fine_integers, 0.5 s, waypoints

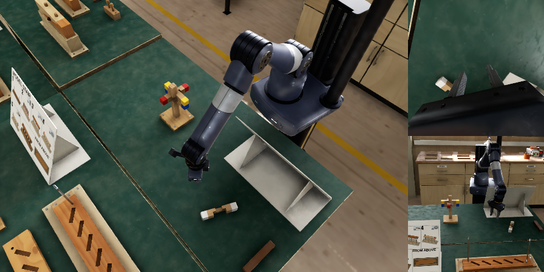R 559 100 890, -9 -12 -99, -60 -79 15, 48. Base. Camera 811 547 1902, -30 -47 -83, -84 54 0
55929,9996,89040,28407,-9508,-650,4816,0,0,0

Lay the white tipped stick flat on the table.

59755,22756,83429,31116,-4344,-5351,4816,-2,6,0
